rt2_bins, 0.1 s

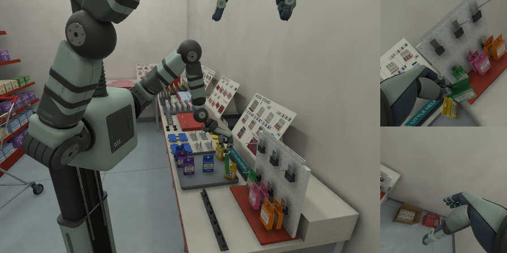R 526 -210 1554, 0 0 -100, 100 0 0, 81, tips 13 -10 103, 18 89 104, 3 89 105, -11 90 102. L 451 316 1036, 19 -19 -96, -93 -34 -11, 0, tips 12 -32 105, 20 -41 105, 6 -45 105, -8 -35 49. Base. Camera 545 -596 1523, -26 89 -38, 96 28 0

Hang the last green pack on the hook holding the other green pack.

0 128 127 128 128 128 128 0 128 128 128 128 128 128 128 128 128 128 128 128 138 123 118 127 129 132 255 128 128 128 128 128 128 128 128 128 128 128 128 128 128 128
